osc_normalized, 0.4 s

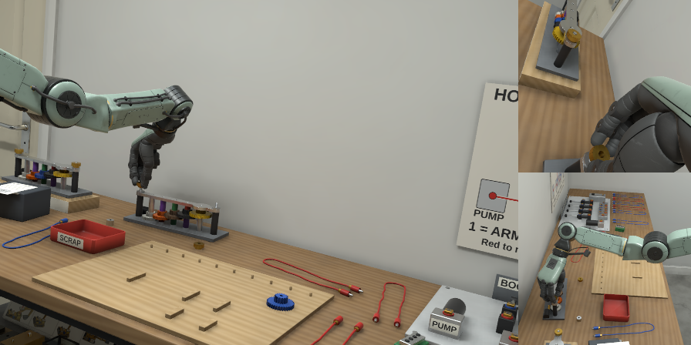R 827 22 113, 0 0 -100, 44 90 0, 15, tips 20 38 149, 31 73 150, 8 73 150, -14 51 68. Base. Camera -389 -1023 439, 86 48 -17, 50 -86 12

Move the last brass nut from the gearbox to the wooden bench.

[-0.001, -0.003, 0.038, 0.000, 0.000, 0.000, 0.99, -0.002, -0.012, 0.005, 0.003, 0.006, 0.004, -0.002, 0.012, 0.009, 0.000, 0.009, -0.005, 0.000, 0.000, 0.000]
